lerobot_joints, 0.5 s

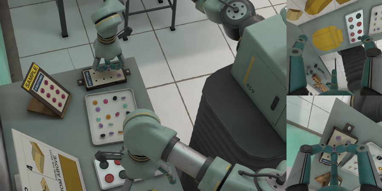R joints 66 78 -68 118 -131 110 109, 374 -420 35, -1 0 -100, 28 96 0, 10, tips 0 -12 132, 12 7 133, -11 6 133. L joints 116 17 -100 80 -102 112 -65, 524 59 241, 0 0 -100, 0 -100 0, 142, tips 0 82 147, 71 -41 147, -71 -41 147. Torso joints 280. Base. Camera 781 456 1331, -29 -46 -84, -88 48 4
{"right_j1.pos": 65.8, "right_j2.pos": 78.5, "right_j3.pos": -68.1, "right_j4.pos": 118.2, "right_j5.pos": -130.6, "right_j6.pos": 110.4, "right_j7.pos": 109.3, "right_grip.pos": 7, "right_thumb_x.pos": 0.0, "right_thumb_y.pos": -12.5, "right_thumb_z.pos": 132.3, "right_index_x.pos": 12.1, "right_index_y.pos": 6.6, "right_index_z.pos": 132.5, "right_middle_x.pos": -11.3, "right_middle_y.pos": 6.2, "right_middle_z.pos": 132.9, "left_j1.pos": 116.0, "left_j2.pos": 16.6, "left_j3.pos": -100.2, "left_j4.pos": 80.4, "left_j5.pos": -102.0, "left_j6.pos": 112.2, "left_j7.pos": -64.8, "left_grip.pos": 100, "left_thumb_x.pos": 0.0, "left_thumb_y.pos": 82.0, "left_thumb_z.pos": 146.6, "left_index_x.pos": 71.1, "left_index_y.pos": -41.0, "left_index_z.pos": 146.5, "left_middle_x.pos": -71.1, "left_middle_y.pos": -41.0, "left_middle_z.pos": 146.5, "t1.pos": 280.0, "forward.pos": 0.0, "left.pos": 0.0, "turn_left.pos": 0.0}

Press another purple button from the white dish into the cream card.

{"right_j1.pos": 64.3, "right_j2.pos": 78.7, "right_j3.pos": -68.2, "right_j4.pos": 118.5, "right_j5.pos": -130.6, "right_j6.pos": 108.1, "right_j7.pos": 110.6, "right_grip.pos": 0, "right_thumb_x.pos": 0.0, "right_thumb_y.pos": -10.5, "right_thumb_z.pos": 131.0, "right_index_x.pos": 7.9, "right_index_y.pos": 5.1, "right_index_z.pos": 130.3, "right_middle_x.pos": -8.3, "right_middle_y.pos": 4.3, "right_middle_z.pos": 130.5, "left_j1.pos": 116.0, "left_j2.pos": 16.6, "left_j3.pos": -100.2, "left_j4.pos": 80.3, "left_j5.pos": -102.0, "left_j6.pos": 112.3, "left_j7.pos": -64.8, "left_grip.pos": 100, "left_thumb_x.pos": 0.0, "left_thumb_y.pos": 82.0, "left_thumb_z.pos": 146.6, "left_index_x.pos": 71.1, "left_index_y.pos": -41.0, "left_index_z.pos": 146.5, "left_middle_x.pos": -71.1, "left_middle_y.pos": -41.0, "left_middle_z.pos": 146.5, "t1.pos": 280.0, "forward.pos": 0.0, "left.pos": 0.2, "turn_left.pos": 0.0}
